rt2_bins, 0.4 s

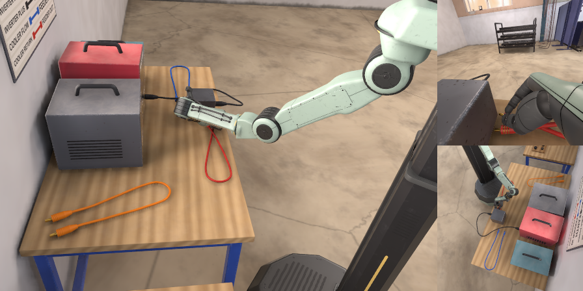R 683 -174 824, 35 -54 -77, -84 -54 0, 0, tips 21 46 148, 23 66 149, 8 53 84, -13 48 75. Base. Camera 38 995 1725, 36 -70 -61, -85 -52 8

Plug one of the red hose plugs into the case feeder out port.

0 126 131 124 128 128 128 242 128 121 128 127 134 128 128 128 130 128 128 130 128 128 128
